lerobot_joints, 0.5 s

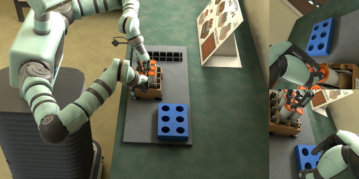R joints 78 87 -43 119 120 -77 33, 480 -214 175, 0 0 -100, 71 70 0, 23, tips 13 15 105, 12 64 105, 5 37 62. L joints 101 44 -65 111 95 -82 71, 481 -38 140, 0 -1 -100, -71 70 -1, 0, tips 13 -32 104, 14 -47 105, 5 -37 62. Torso joints 173. Base. Camera 544 -1227 1146, -6 73 -68, 100 7 -2
{"right_j1.pos": 77.7, "right_j2.pos": 86.8, "right_j3.pos": -42.9, "right_j4.pos": 119.5, "right_j5.pos": 120.2, "right_j6.pos": -77.1, "right_j7.pos": 32.6, "right_grip.pos": 29, "right_thumb_x.pos": 12.9, "right_thumb_y.pos": 14.6, "right_thumb_z.pos": 104.9, "right_index_x.pos": 12.2, "right_index_y.pos": 63.8, "right_index_z.pos": 105.4, "right_middle_x.pos": 5.5, "right_middle_y.pos": 36.6, "right_middle_z.pos": 61.9, "left_j1.pos": 100.6, "left_j2.pos": 44.4, "left_j3.pos": -65.1, "left_j4.pos": 110.6, "left_j5.pos": 95.3, "left_j6.pos": -82.2, "left_j7.pos": 70.9, "left_grip.pos": 0, "left_thumb_x.pos": 12.6, "left_thumb_y.pos": -31.7, "left_thumb_z.pos": 103.7, "left_index_x.pos": 13.6, "left_index_y.pos": -47.3, "left_index_z.pos": 104.7, "left_middle_x.pos": 5.1, "left_middle_y.pos": -36.6, "left_middle_z.pos": 62.2, "t1.pos": 172.7, "forward.pos": 0.0, "left.pos": 0.0, "turn_left.pos": 0.0}

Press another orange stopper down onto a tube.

{"right_j1.pos": 77.8, "right_j2.pos": 87.1, "right_j3.pos": -42.8, "right_j4.pos": 119.8, "right_j5.pos": 120.4, "right_j6.pos": -77.1, "right_j7.pos": 32.6, "right_grip.pos": 29, "right_thumb_x.pos": 13.1, "right_thumb_y.pos": 14.7, "right_thumb_z.pos": 104.9, "right_index_x.pos": 12.2, "right_index_y.pos": 63.4, "right_index_z.pos": 105.4, "right_middle_x.pos": 5.5, "right_middle_y.pos": 36.7, "right_middle_z.pos": 61.4, "left_j1.pos": 99.5, "left_j2.pos": 51.2, "left_j3.pos": -63.4, "left_j4.pos": 114.3, "left_j5.pos": 98.9, "left_j6.pos": -82.1, "left_j7.pos": 67.7, "left_grip.pos": 1, "left_thumb_x.pos": 12.6, "left_thumb_y.pos": -29.4, "left_thumb_z.pos": 104.3, "left_index_x.pos": 13.3, "left_index_y.pos": -49.2, "left_index_z.pos": 105.3, "left_middle_x.pos": 5.1, "left_middle_y.pos": -36.7, "left_middle_z.pos": 63.3, "t1.pos": 172.1, "forward.pos": 0.1, "left.pos": -0.2, "turn_left.pos": 0.0}
